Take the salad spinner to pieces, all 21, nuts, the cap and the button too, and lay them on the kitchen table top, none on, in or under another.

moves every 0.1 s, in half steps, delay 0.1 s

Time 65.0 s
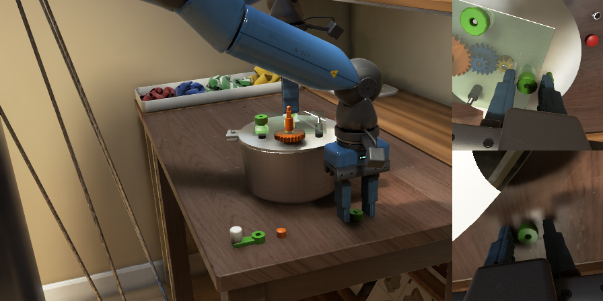C520 R553607447500600500596500527037e488503435 L531571489500600500501500600023e457504518

L500500500500408500500
L500500500500392500500
L500500500500386500500
L500500500500384500490
L500500500500384500500
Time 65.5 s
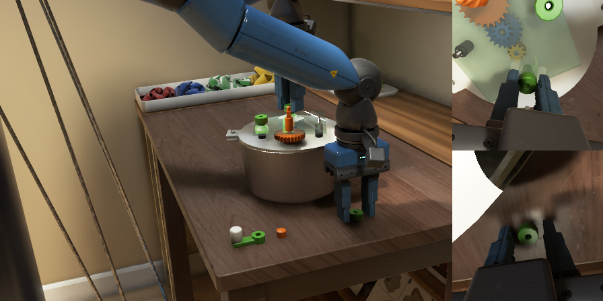C520 R553607447500600500596500527037e488503435 L531571489500600500416500554023e457504518

L500500500500384500500
L500500500500384500500
L500500500500384500500
L500500500500384500500
L500500500500384500500
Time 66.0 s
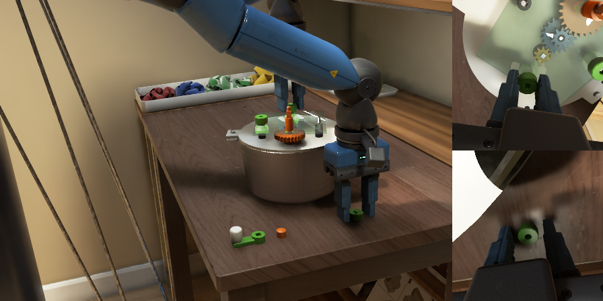C520 R553607447500600500596500527037e488503435 L531571489500600500415500447022e457504518

L500500500500384500500
L500500500500384500500
L500500500500384500500
L500500500500384500500
L500500500500384500500
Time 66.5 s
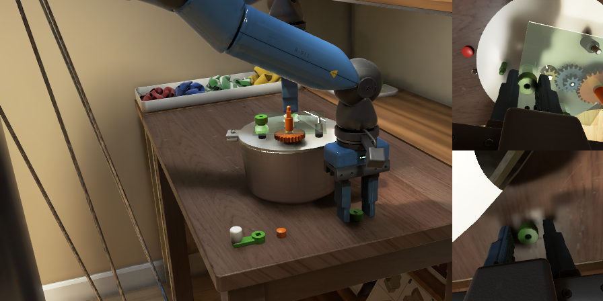C520 R553607447500600500596500527037e488503435 L531571489500600500510500401022e457504518

L500500500500384500500
L500500500500384500500
L500500500500384500500
L500500500500384500500
L500500500500384500500
